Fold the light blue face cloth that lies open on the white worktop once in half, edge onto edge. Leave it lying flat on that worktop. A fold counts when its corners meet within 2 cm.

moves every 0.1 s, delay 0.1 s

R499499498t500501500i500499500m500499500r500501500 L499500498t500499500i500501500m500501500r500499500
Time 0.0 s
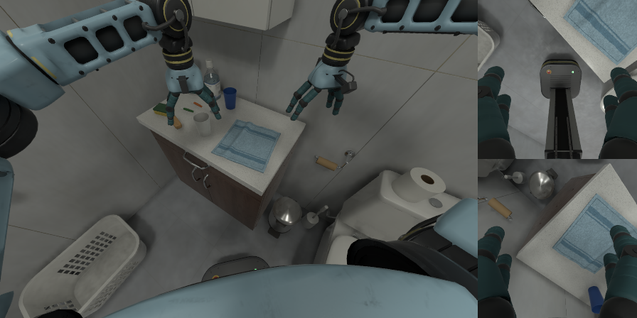C553 R552573350500600500402500481112t519434631i519566631m481566631r481434631e591507284 L464571343500600500598500519112t519566631i519434631m481434631r481566631e416527285

R508502493502496500500t500512500i500488500m500488500r500512500 L504502499501502500500t500488500i500512500m500512500r500488500
R521506485504491500500 L513507499503505499500
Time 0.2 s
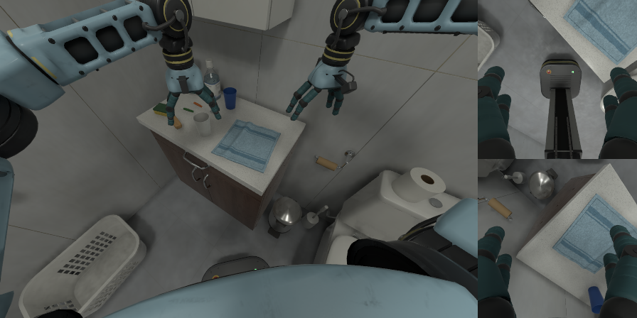C553 R552573350500600500402500481112t519435631i519565631m481565631r481435631e591507284 L464571343500600500598500519112t519565631i519435631m481435631r481565631e416527285

R538513475507483500500t500511500i500489500m500489500r500511500 L525513499506508499500t500489500i500511500m500511500r500489500
R552518466509475500500t500511499i500490499m500490499r500510499 L537518499508512498500t500489500i500511500m500511500r500489500
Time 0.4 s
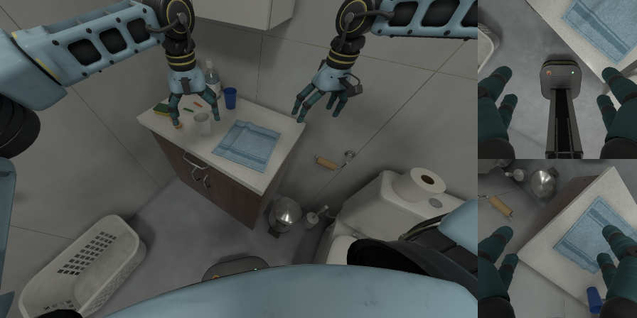C553 R555574347500600502403501476094t519445631i519556632m481556632r481444632e594508282 L467573343500600501599499516095t519555631i519444631m481444631r481556631e416528285

R553521466509472500500t500511500i500489500m500489500r500510500 L540520498508513498500t500489500i500511500m500511500r500489500
R546521470509472499500t500511500i500489500m500489500r500511500 L537519498508512498500t500489500i500511500m500511500r500489500
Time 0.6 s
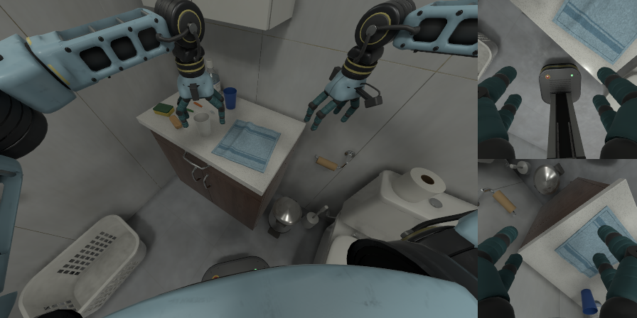C553 R564576343499600507407502464083t519451631i519550631m481550631r481450631e603512276 L472576344501600505599498510083t519549631i519449632m481449632r481551631e418529286

R537520477507474498500t500512500i500489500m500489500r500511500 L531518499507510499500t500489500i500511500m500511500r500489500
R529518482507475497500t500511500i500489500m500489500r500511500e527552471 L526517500506509499500t500489500i500511500m500511500r500489500
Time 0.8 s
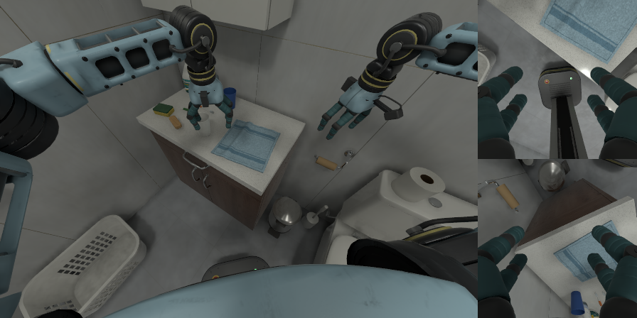C553 R571580339497599512413504451070t519458631i519544631m481544631r481456631e611521268 L478579344502600509600497503070t519542631i519456631m481456631r481544631e419530287

R524520486507472496500t500512500i500489500m500489500r500511500 L528519500507510499500t500489500i500511500m500511500r500489500
R521524489508464494500t500510500i500488500m500488500r500511500 L534524499508511499500t500489500i500511500m500511500r500489500
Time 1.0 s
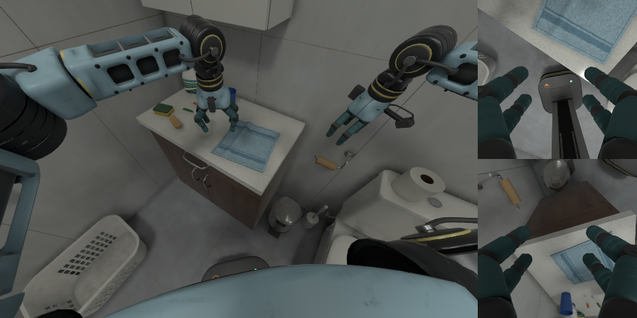C553 R576583336496599516420507440056t519465631i519538631m481538631r481462631e617531263 L482581344503599512600497498057t519535631i519462632m481462632r481538632e421531288

R518528494508457492500t500505500i500490500m500490500r500511500 L538528498509512499500t500495500i500510500m500510500r500490500
R512531501508453490500t500504500i500495500m500495500r500505500 L539531498509513499500t500496500i500505500m500505500r500495500
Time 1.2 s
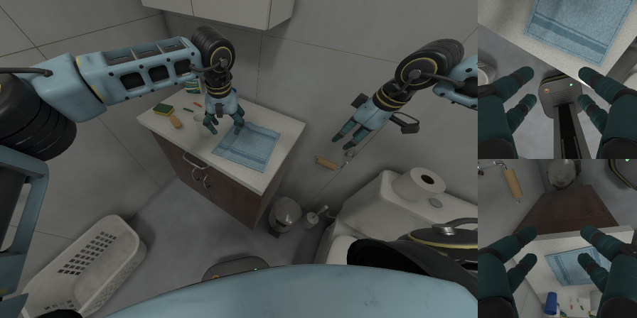C553 R579587335496598519434512426043t519472631i519531632m481531632r481468632e618532258 L488585344504599516600497492044t519529632i519468632m481468632r481532632e423532289

R505531510508451489500i500498499m500498499r500502499 L538532499509513500500t500497499i500503499m500503499r500497499
R499531518508450489500t500506499i500493498m500493498r500506498 L536532500509512500500t500492498i500508498m500508498r500492498
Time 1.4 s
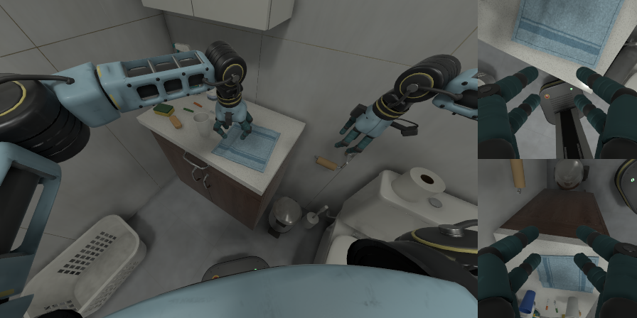C553 R581591336496597522455518412039t519473631i519528632m481528632r481472632e618531255 L494590345506598521599497485040t519528632i519471632m481471632r481529632e426534290

R494530525508450488500t500501500i500498500m500498500r500502500 L534531499508511500500t500499500i500502500m500502500r500498500
R489529530508450487500t500499500 L532531498508510500500
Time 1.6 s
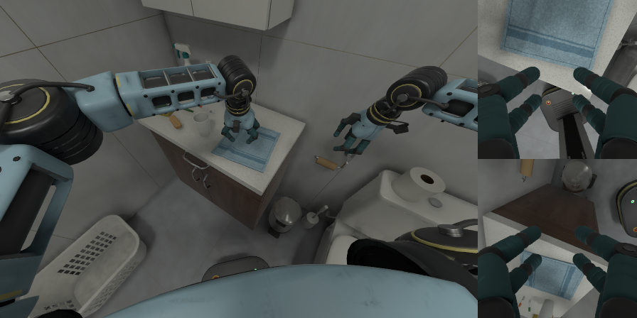C553 R581596339495597525482524405033t519476631i519525630m481525631r481474630e619533257 L500595345507597525598499479032t519523630i519475631m481475631r481525631e430536291

R484528536508450486500 L530530498508510500500
R480527540508450486500 L528529498507509500500i500499500m500499500
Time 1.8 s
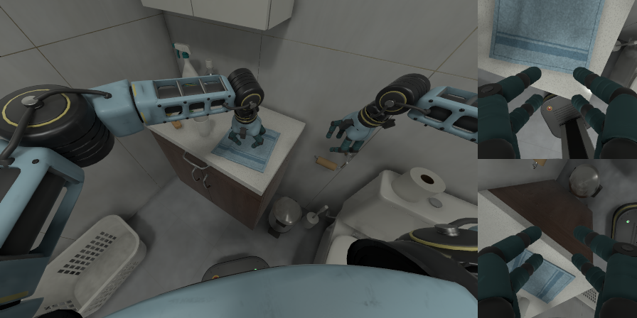C553 R579601343494596527510528404034t519475631i519526631m481526631r481474631e619539260 L505600345508596528596500473034t519525631i519474631m481474631r481526631e433539291

R475527546508451486500e480581543 L526529498507509500500
R469527550507451486500e469575547 L524529498506508501500
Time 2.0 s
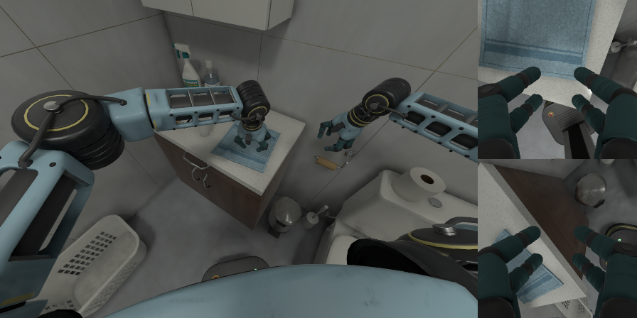C553 R576605350493595529537530412035t519474631i519526631m481526631r481474631e618550266 L509605345509595531595501468035t519526631i519474631m481474631r481526631e436541292

R462527555507452485500 L522528498506507501500
R456526558507452484500 L520527498505506501500
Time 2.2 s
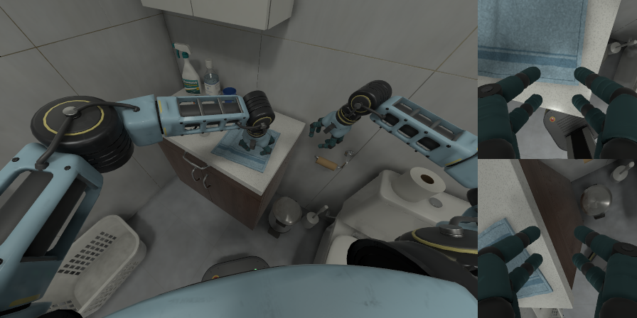C553 R572610358492595531560529426036t519474631i519526631m481526631r481474631e615562272 L513609345510594534593503464035t519526631i519474631m481474631r481526631e439543292

R452525560507453484500e447533555 L517525499505505500500
R449523560507455484500 L514524498504505500500
